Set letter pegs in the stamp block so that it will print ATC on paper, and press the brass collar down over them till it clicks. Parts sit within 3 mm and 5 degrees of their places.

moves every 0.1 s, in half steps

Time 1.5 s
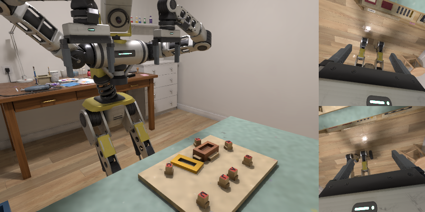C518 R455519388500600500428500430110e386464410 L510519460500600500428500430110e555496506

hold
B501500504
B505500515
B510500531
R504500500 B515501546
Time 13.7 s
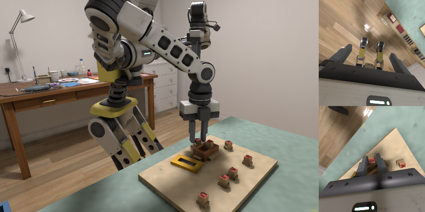C518 R532574390500600500598500521026e473480376 L544519485500600500469500405110e562496547

hold
R500500500500500500481
hold
hold
hold
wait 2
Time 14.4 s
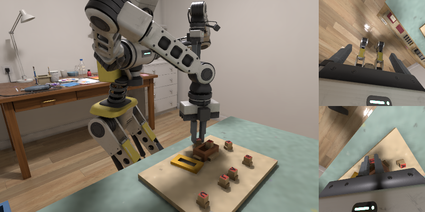C518 R532574390500600500598500521015e473480376 L544519485500600500469500405110e562496547

R500486500500498500500
R500468500500492500500
R500448496500466500500
R501440489500436500500e469496495
R505456480500412500500e478512490
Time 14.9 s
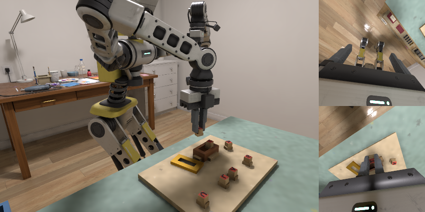C518 R532563389500600500585499552015e468478376 L544519486500600500469500405110e562496548

R505482474500398500500e486522487
R505498469500390500500
R507500466498386499500
R508500464498386499500
R507500466500388500500
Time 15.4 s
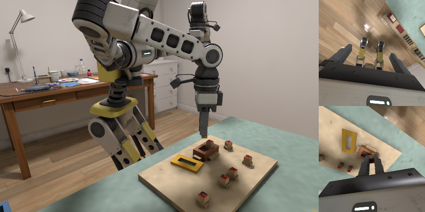C518 R534562380500600500499500600015e466483373 L544519485500600500469500405110e562496548

R504502471500390500500e497520492
R505500476500396500500e497520492
R503500484500420500500
R502504492500448500500
R501514498498474499500
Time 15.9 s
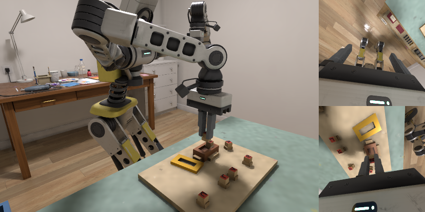C518 R535563376500600500433500574015e466487372 L544519485500600500469500405110e562496548

R500522500
R500524500500498500500
R500520500
hold
hold
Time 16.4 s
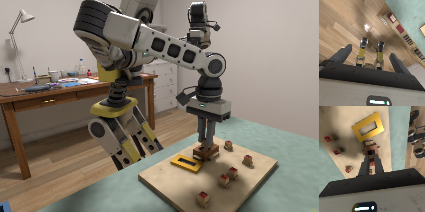C518 R534567376500600500432500573015e467488372 L544519485500600500469500405110e562496548

R500500500
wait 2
R500504500
R501506503
R501508503
R499510502
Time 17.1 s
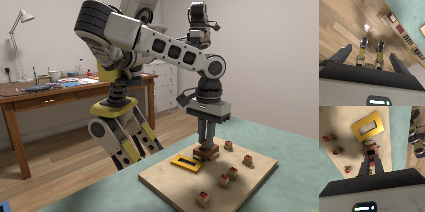C518 R535569376500600500432500573015e467488372 L544519485500600500469500405110e562496548

R500512500
R502510501
R503508503
R503506503
hold
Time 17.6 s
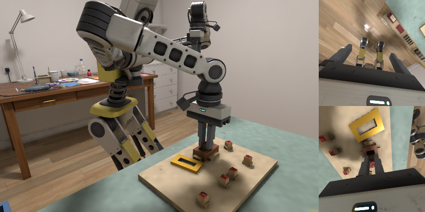C518 R535571376500600500432500573015e468489372 L544519485500600500469500405110e562496548

R502502501
hold
hold
R500500500
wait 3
R500500500500500500515
R500500500500500500511
hold
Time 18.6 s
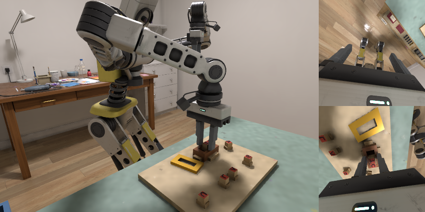C518 R535571376500600500432500573026e468489372 L544519485500600500469500405110e562496548

hold
R500496500
R500488500
R502480501500496500500
R505474502500486500500
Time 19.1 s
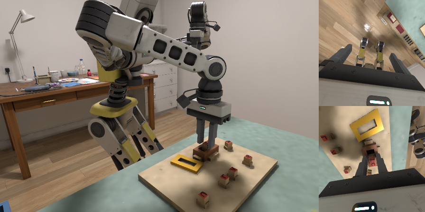C518 R535569376500600500431500572026e468488372 L544519485500600500469500405110e562496548

R515478505500466500500
R535490514500436500500e537484515
R554498520500414500500e559486520
R570500525500404500500
R570504525500406500500
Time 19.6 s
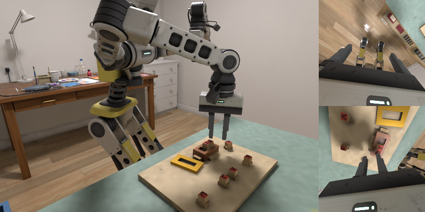C518 R546566380500600500402500520026e479485376 L544519485500600500469500405110e562496548

R555512523500412500500
R536518517500430500500
R517522506500460500500
R506518501501486498500
R500510500
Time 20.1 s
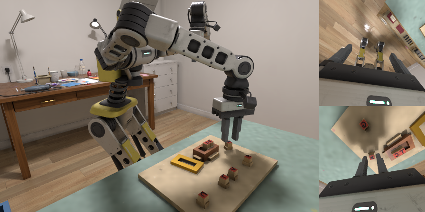C518 R555570384500600500405500469026e488489379 L544519485500600500469500405110e562496548

R500502500500500500500
hold
R500500500
R498504499
R498510499
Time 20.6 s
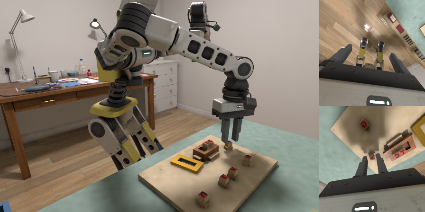C518 R555571384500600500405500469026e488489379 L544519485500600500469500405110e562496548

R501516498500498500500
R501518498
R500516500
R500508500
hold
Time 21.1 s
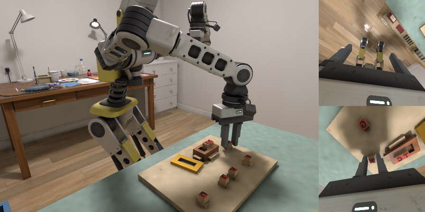C518 R555574384500600500405500468026e489490379 L544519485500600500469500405110e562496548

R500500500500500500481
hold
hold
hold
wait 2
R500486500
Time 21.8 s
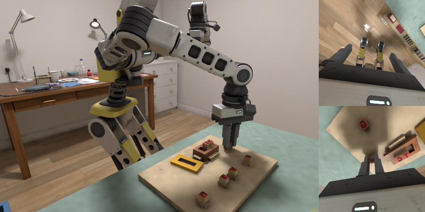C518 R555574384500600500405500468015e489490379 L544519485500600500469500405110e562496548

R496468498500506500500
R482448492500530500500
R464440483500558500500e451472487
R444456474500582500500e435480479
R426482469500596500500
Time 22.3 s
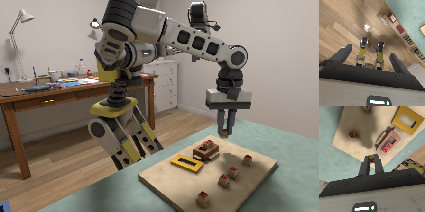C518 R548563380500600500400500507015e479485376 L544519486500600500469500405110e562496548

R421496466500600500500
R427500467500596500500
R449504477501572503500
R473508488501544503500
R489516495499520502500
